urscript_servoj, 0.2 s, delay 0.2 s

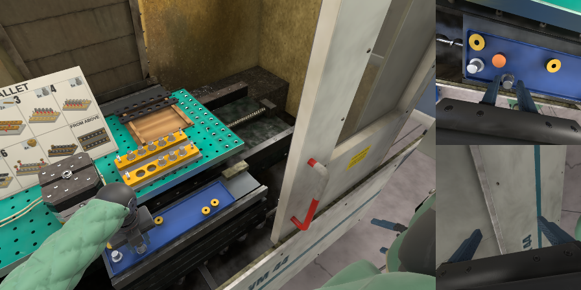R joints -28 53 -54 113 -68 -50 16, 240 -274 725, 81 8 -58, -57 -10 -81, 110. L joints 17 67 -50 114 55 -73 48, 534 429 884, 0 0 -100, 8 -100 0, 32. Torso joints 931. Base. Camera 135 370 1568, 64 -32 -70, -49 -87 -4
servoj([-0.4917, 0.9174, -0.9473, 1.9717, -1.1951, -0.8785, 0.2827]) # right
rq_move(0) # right
servoj([0.3015, 1.1625, -0.8774, 1.9917, 0.9630, -1.2783, 0.8370]) # left
rq_move(180) # left
set_torso([0.931])
set_base([0.000, 0.000, 0.0000])

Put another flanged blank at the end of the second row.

servoj([0.2995, 1.1615, -0.8783, 1.9896, 0.9618, -1.2755, 0.8362]) # left
rq_move(254) # left
set_base([0.000, 0.000, -0.0002])
